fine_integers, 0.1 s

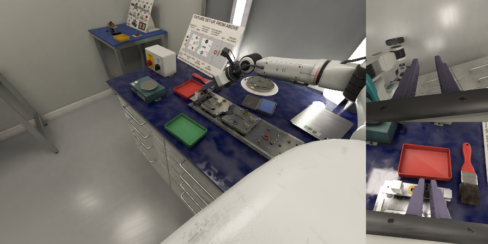R 609 -506 69, 71 10 -70, 14 -99 0, 12. L 350 239 179, 0 0 -100, 100 -3 0, 35. Base. Head -34 46. Camera 136 -45 486, 58 -39 -72, -57 -82 0
60860,-50648,6900,-28382,-1959,-11885,1242,35014,23881,17910,22454,21892,16,3510,0,0,0,-6010,7996

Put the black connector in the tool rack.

60953,-50703,6410,-28467,-1968,-11715,2642,35086,23830,17903,22462,21902,13,3510,-1,-1,2,-6007,7996
